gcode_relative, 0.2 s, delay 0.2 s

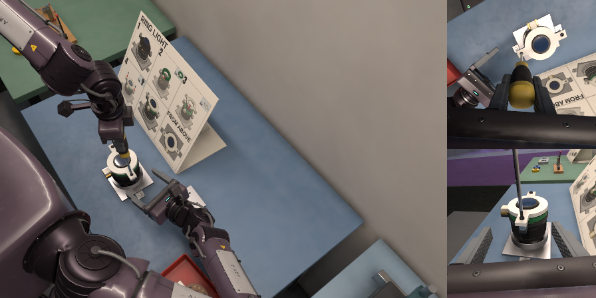R 321 -28 990, 1 98 -21, 100 -1 0, 84. L 323 22 1151, 0 0 -100, 69 73 0, 28. Base. Camera 73 -474 1937, 43 32 -85, 64 -77 4

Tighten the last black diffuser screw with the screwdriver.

T2 G91 G1 X-0.4 Y-0.5 Z0.0 A-0.4 B-0.3 C-8.9 S0.0
